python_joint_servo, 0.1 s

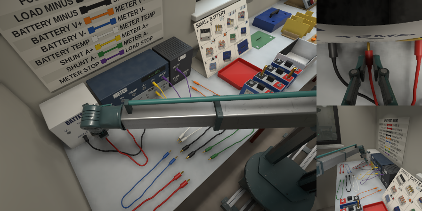R joints 39 87 253 253 -16 -73 53, 797 -695 46, 1 -36 -93, -100 -1 -1, 14. Torso joints 680. Base. Camera 789 -235 700, -33 -51 -80, -79 61 -6
arm.servo_j([0.689, 1.517, 0.253, 0.253, -0.287, -1.278, 0.926])
arm.gripper.move(0.014)
torso.move(0.680)
base.move(0.000, 0.000, 0.000)

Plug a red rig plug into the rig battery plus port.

arm.servo_j([0.696, 1.516, 0.255, 0.255, -0.285, -1.275, 0.919])
arm.gripper.move(0.000)
